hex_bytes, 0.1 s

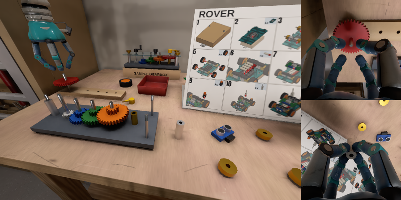R 288 43 174, 0 100 0, -93 1 37, 10, tips 0 -11 123, 12 0 123, 0 13 123, -12 0 123. L -315 92 384, 0 100 0, 81 0 58, 27, tips 0 20 123, 21 0 123, 0 -20 123, -21 0 123. Base. Head -5 31. Camera 198, 0 52 86, 100 0 0

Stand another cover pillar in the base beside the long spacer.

8188E5803802801749FFF800800800800800800800800800800800800800800800800800800C85800800800800800800800800800800800800800800800800800
